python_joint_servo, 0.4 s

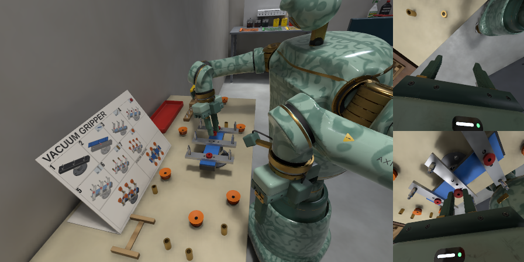R joints 87 25 -72 111 -127 118 100, 403 -36 133, -13 19 -97, -82 -58 0, 21. L joints 117 82 -92 129 145 -124 13, 361 356 182, 0 -1 -100, -98 -22 0, 74. Torso joints 284. Base. Camera 545 597 566, -10 -83 -55, -98 17 -7
right.servo_j([1.525, 0.436, -1.255, 1.937, -2.211, 2.052, 1.750])
right.gripper.move(0.021)
left.servo_j([2.042, 1.433, -1.607, 2.245, 2.530, -2.167, 0.233])
left.gripper.move(0.074)
torso.move(0.284)
base.move(0.000, 0.000, 0.000)

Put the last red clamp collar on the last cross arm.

right.servo_j([1.457, 0.442, -1.273, 1.937, -2.261, 2.007, 1.748])
right.gripper.move(0.000)
left.servo_j([2.039, 1.432, -1.608, 2.245, 2.526, -2.164, 0.231])
torso.move(0.285)
